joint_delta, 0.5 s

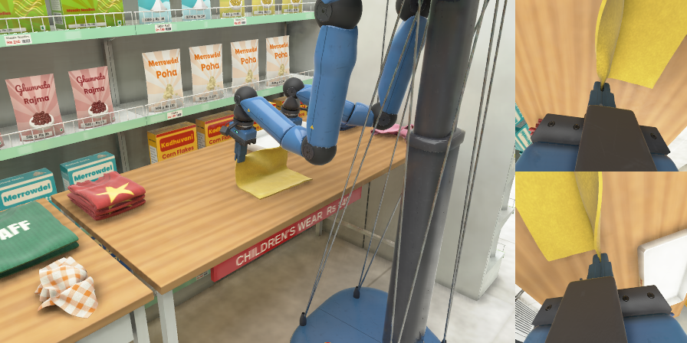R joints -32 4 109 -8 -104 -52, 435 -29 909, 19 -3 -98, 97 -15 19, 3. L joints -5 0 113 1 -102 -94, 466 180 910, 19 -3 -98, -97 15 -19, 4. Torso joints 737. Base. Camera -518 1152 1454, 62 -67 -40, -74 -68 -1

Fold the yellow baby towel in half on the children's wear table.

R409407566420579580499 L511371592510628489498 B500500500
